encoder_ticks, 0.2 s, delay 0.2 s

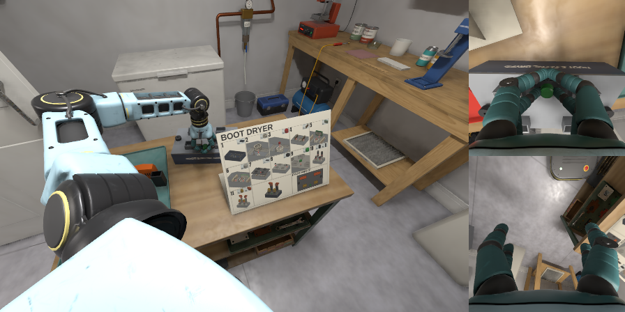R joints -11 132 25 119 -49 79 129, 381 -261 314, 0 0 -100, 0 100 0, 112, tips 19 -66 131, 19 66 131, -19 66 131, -19 -66 131. L joints -45 91 31 101 -93 75 146, 398 480 94, 1 1 -100, -70 71 0, 0, tips 19 6 128, 19 -4 127, -19 -16 131, -19 17 131. Torso joints 706. Base. Head 42 48. Camera 110 53 604, 50 45 -74, 67 -74 0
1924,3545,2334,3408,1486,2942,3514,112,19,-66,131,19,66,131,-19,66,131,-19,-66,131,1537,3084,2396,3195,994,2906,3713,0,19,6,128,19,-4,127,-19,-16,131,-19,17,131,706,0,0,2048,2527,2595

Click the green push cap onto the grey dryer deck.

1922,3547,2336,3405,1487,2942,3513,112,19,-66,131,19,66,131,-19,66,131,-19,-66,131,1529,3092,2387,3189,1001,2891,3710,0,19,-5,122,19,14,116,-19,15,113,-19,-15,113,705,0,0,2048,2526,2595
